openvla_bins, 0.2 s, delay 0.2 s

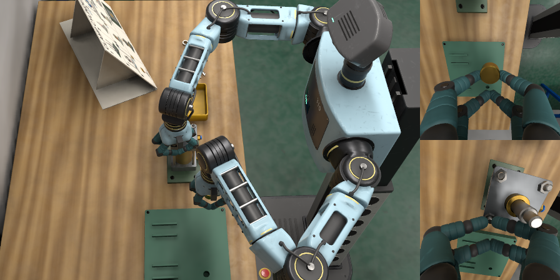R -95 28 1523, -5 53 84, 96 -22 19, 3, tips 19 -10 109, 19 10 109, -19 5 107, -19 -5 107. L 2 150 1379, -5 53 84, 100 -2 7, 22, tips 19 19 130, 19 -19 130, -19 -5 129, -19 5 129. Base. Camera 1447, 5 -54 -84

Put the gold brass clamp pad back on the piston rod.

125 128 128 125 151 163 0 128 128 127 128 127 127 128 128 127 128 129 127 128 128 128 128 128 128 16 128 128 128 128 128 128 128 128 128 128 128 128 128 128 128
